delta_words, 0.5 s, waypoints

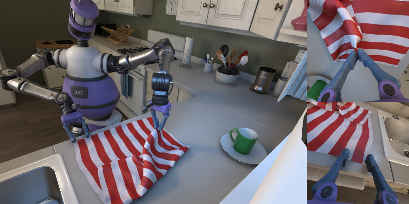R -297 538 596, 56 47 -68, -78 0 -63, 45. L 56 461 604, 4 100 -6, -80 7 60, 2. Camera 1471, 3 49 87, 100 -7 0

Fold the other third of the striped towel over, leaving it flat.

R down 2 near 1 tipaway 0 L down 1 near 1 tipaway 0 close 1
